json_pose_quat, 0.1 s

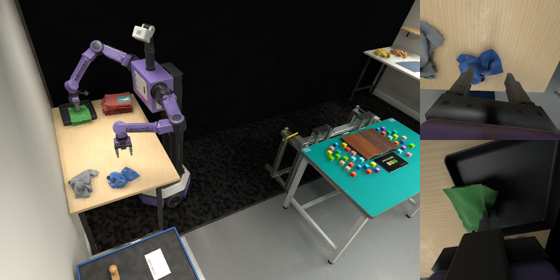R 514 -375 892, 0 0 -100, -12 -99 0, 4. L 411 353 965, 0 0 -100, -97 25 0, 70. Base. Camera 761 1651 2219, -47 -60 -65, -83 56 8
{"right": {"position": [0.514, -0.375, 0.892], "rotation": [0.001, -0.998, 0.060, 0.000], "gripper": 0.004}, "left": {"position": [0.411, 0.353, 0.965], "rotation": [0.002, 0.611, -0.792, -0.001], "gripper": 0.070}, "base": [0.000, 0.000, 0.000]}

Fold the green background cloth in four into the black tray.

{"right": {"position": [0.511, -0.407, 0.882], "rotation": [0.005, -0.998, 0.060, -0.003]}}
